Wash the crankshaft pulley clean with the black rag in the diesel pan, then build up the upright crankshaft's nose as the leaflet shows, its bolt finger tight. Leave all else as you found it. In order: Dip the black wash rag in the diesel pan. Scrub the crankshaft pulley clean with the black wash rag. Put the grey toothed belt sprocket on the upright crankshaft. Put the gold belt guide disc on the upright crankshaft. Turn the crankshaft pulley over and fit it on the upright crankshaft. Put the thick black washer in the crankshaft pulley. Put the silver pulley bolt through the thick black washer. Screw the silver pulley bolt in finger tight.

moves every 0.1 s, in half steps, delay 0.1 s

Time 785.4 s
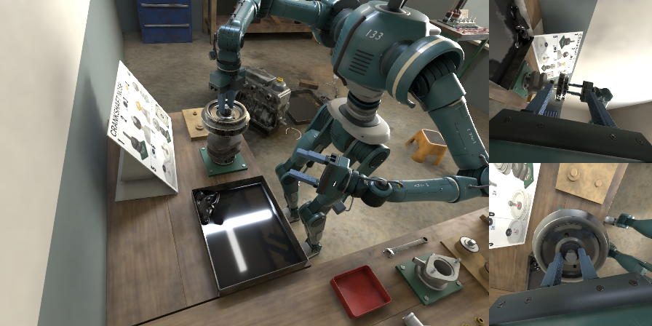C544 R500616429500600500548500588030e520555502 L547618375408499540503400504066e672611364

R500500500500382500500
R500500500500388500500e500504500
R500500500499404502500
R500500500499428502470
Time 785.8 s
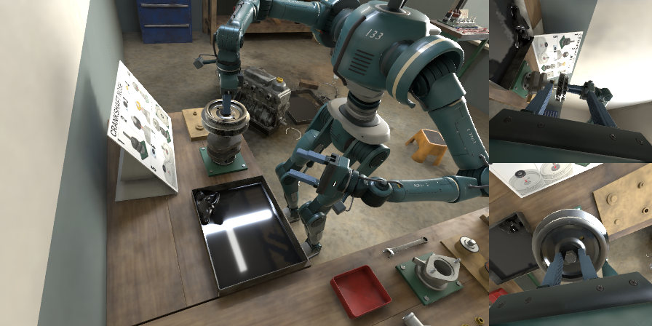C544 R500616429500600500467500594030e519556502 L547618375408499540503400504066e672611364

R500500500500460500500
hold
hold
hold
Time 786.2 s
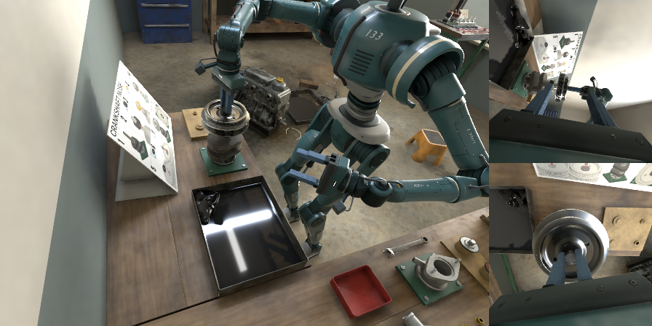C544 R500616430500600499444500583018e519556502 L547618375408499540503400504066e672611364

R500500500500500500500
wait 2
R500500500500528500500
R500500500500558500500e501494498
R500500500500586500500
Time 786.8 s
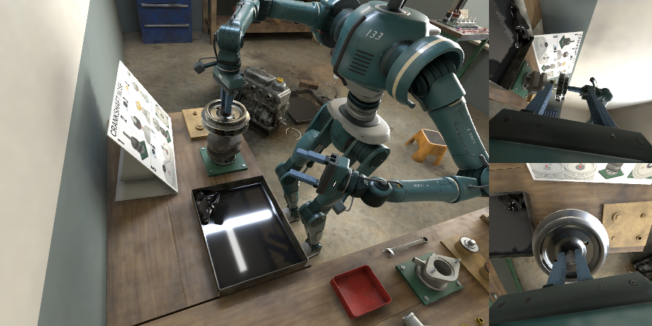C544 R500616429500600499462500593018e519556502 L547618375408499540503400504066e672611364

R500500500500604500500e502490501
R500500500501612498500
R500500500501616498500e502490494
R500500500500616500500
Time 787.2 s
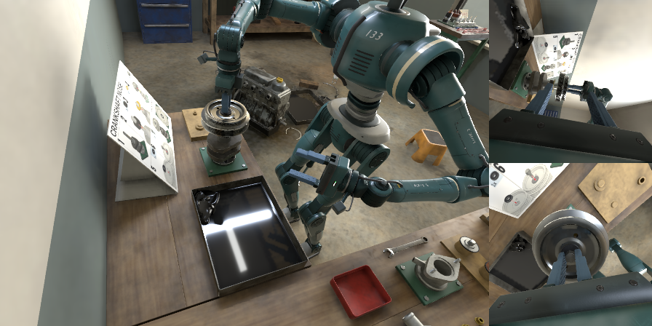C544 R500616429500600500541500591018e520554502 L547618375408499540503400504066e672611364

R500502500500618500500
R500500500500618500500e502490494
R500500500500618500500
R501500498501614498500e503488495
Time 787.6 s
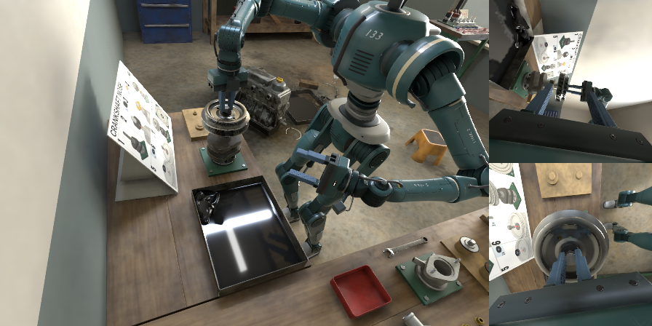C544 R499616429500600500596500527018e520552502 L547618375408499540503400504066e672611364

R501500498501616498500
R499500498500618500500e503488495
R499500498500616500500
R499500498500616500500e505486495
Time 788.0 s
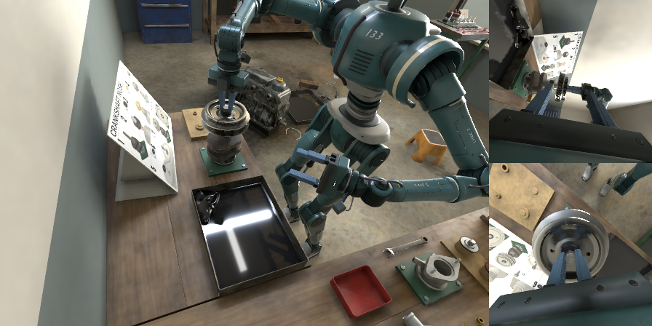C544 R499616429500600500584500446018e521550501 L547618375408499540503400504066e672611364

R498500499500618500500
R498500499501616498500e505486495
R498500499501616498500
R498500499500616500500
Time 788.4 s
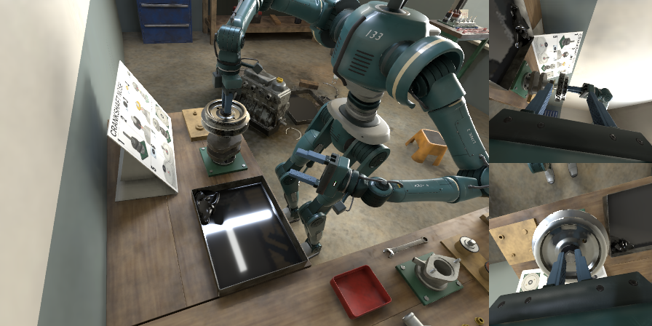C544 R499616430501600500513500401018e522547500 L547618375408499540503400504066e672611364

R498500499500616500500e505484495
R498500501500618500500
R498500501500618500500e508478492
R498500501502616501500
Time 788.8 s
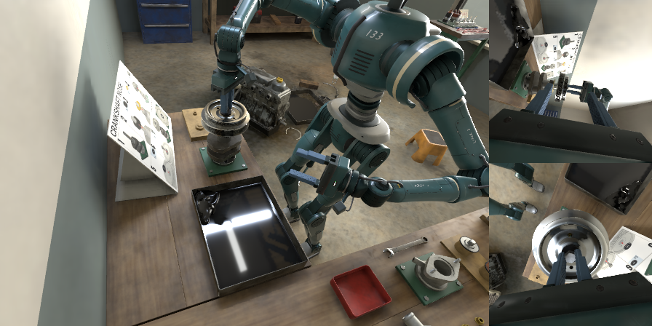C544 R499616430501600499433500426018e523543499 L547618375408499540503400504066e672611364

R498500501502614501500
R498500501500594500500
R499500502500570500515e507484496
R499500502500540500512
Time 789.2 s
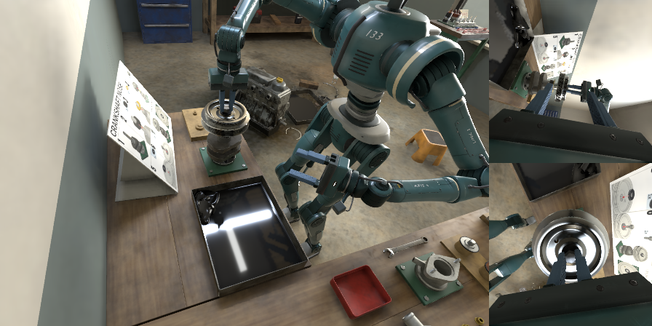C544 R500616430500600499401500486018e525540497 L547618375408499540503400504066e672611364

hold
R500500500501502498500
R500500500501496498500
R500500500500472500500
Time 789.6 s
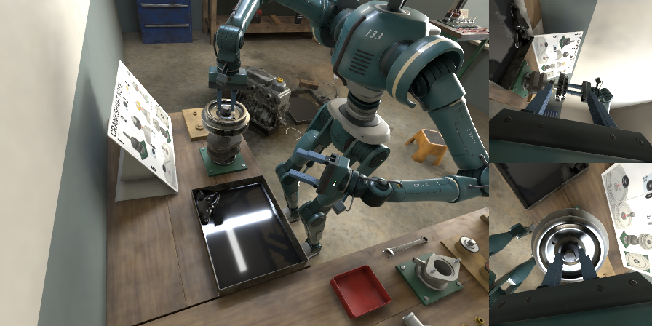C544 R499616430501600499400501492030e525540497 L547618375408499540503400504066e672611364

R500500500499444502500
R500500500500416500500
R501500498500396500500e495514505
R500500500500386500500
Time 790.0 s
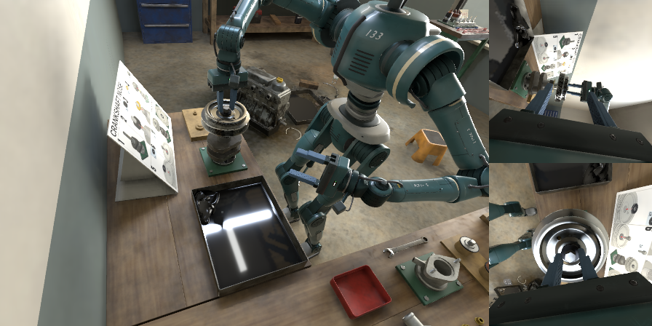C544 R499616430501600499421500439030e523543498 L547618375408499540503400504066e672611364

R500500500500384500500
R499502502500384500500e494514507
R500502500499384502500
R502500501500382500500
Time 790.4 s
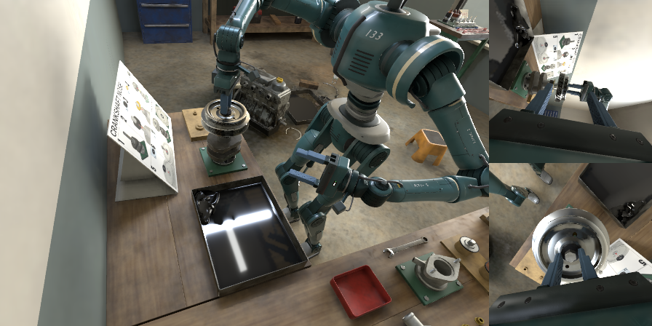C544 R499616430501600500495500400030e522546500 L547618375408499540502400504066e672611364

R500500500500384500500e495514503
R498500499498384499500
R500500500500384500500e497510503
R500500500500382500500
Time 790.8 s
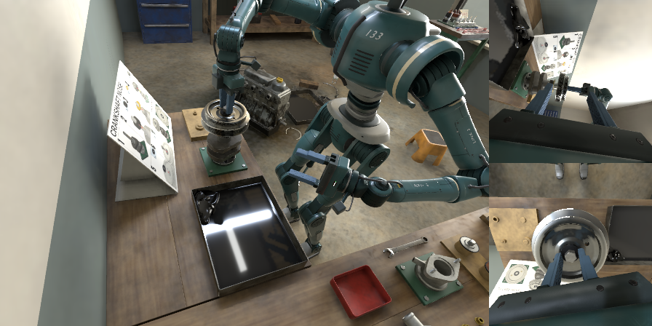C544 R498616430501600500572500431030e521549501 L547618375408499540502400504066e672611364

R501500498500384500500
R500502500500384500500e498512501
R500500500499384502500
R500498500499382502500e498506506
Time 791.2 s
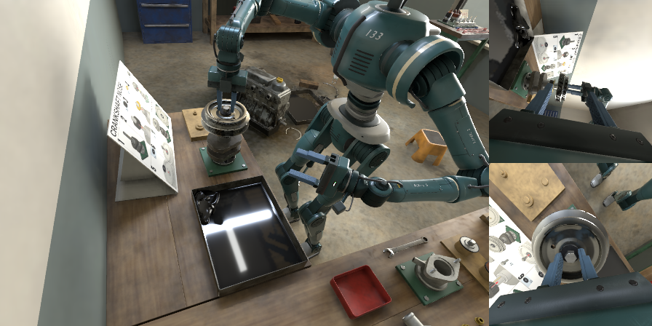C544 R499616429500600500599500510030e520552501 L547618375408499540503400504066e672611364

R499500502500384500500
R499500502500384500500e498508501
R500500500500384500500
R501500498500384500500e500506500
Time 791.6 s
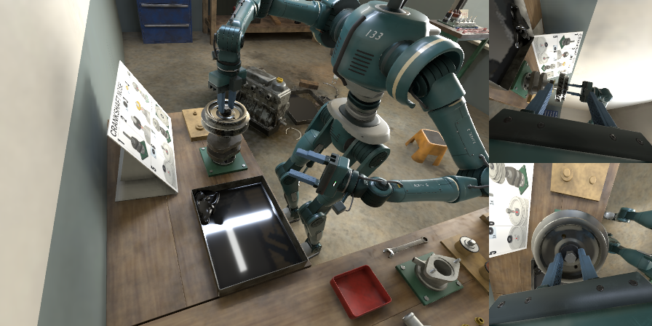C544 R500616429500600500556500583030e520554502 L547618375408499540503400504066e672611364

R500502500500384500500
R498500499500384500500
R498500501500388500500e499504502
R500500500498404499500
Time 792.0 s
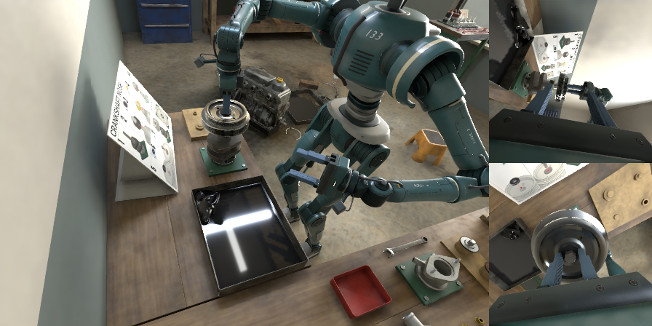C544 R500616430500600500475500597030e519556502 L547618375408499540502400504066e672611364

R502500501498428499470
R500500500500460500500
hold
hold
